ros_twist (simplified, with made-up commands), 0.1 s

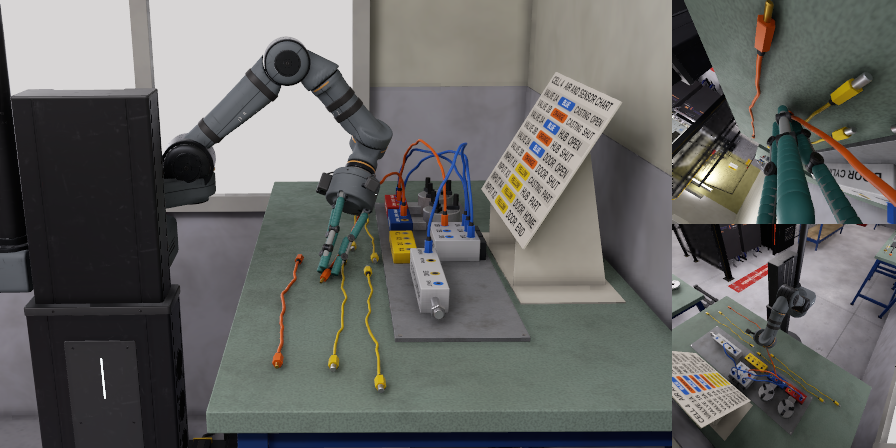R 1 -411 887, -61 31 -73, 65 -33 -69, 18. Base. Camera -1540 -414 1444, 96 -1 -29, -1 -100 -1

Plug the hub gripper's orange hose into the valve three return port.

twist: {linear: {x: 0.008, y: -0.006, z: 0.100}, angular: {x: 0.00, y: 0.00, z: 0.00}}
gripper: {position: 0.000}
cmd_vel: {linear: {x: 0.000, y: 0.000}, angular: {z: 0.00}}
